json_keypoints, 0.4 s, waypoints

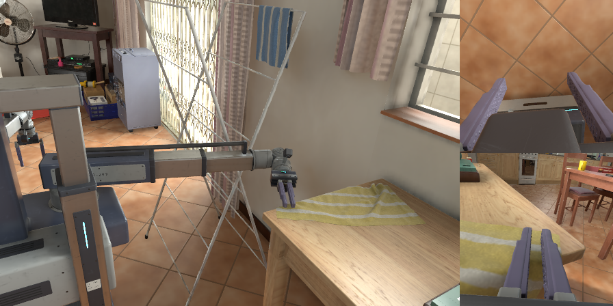R -345 -726 783, -88 46 -13, 46 89 1, 12. L 654 -42 577, 0 0 -100, 0 -100 0, 80. Camera -990 -148 1343, 78 -45 -43, -47 -88 5
{"right": {"points": [-239.3, -781.5, 798.5, -352.2, -740.5, 783.1, -337.4, -712.1, 783.3]}, "left": {"points": [653.9, -41.9, 696.6, 653.9, -91.9, 576.6, 654.0, 8.1, 576.7]}}

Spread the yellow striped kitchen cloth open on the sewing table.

{"right": {"points": [-240.1, -835.8, 801.6, -367.3, -825.7, 789.4, -329.0, -744.3, 789.8]}, "left": {"points": [654.0, -42.0, 696.5, 653.9, -92.0, 576.5, 654.0, 8.0, 576.5]}}
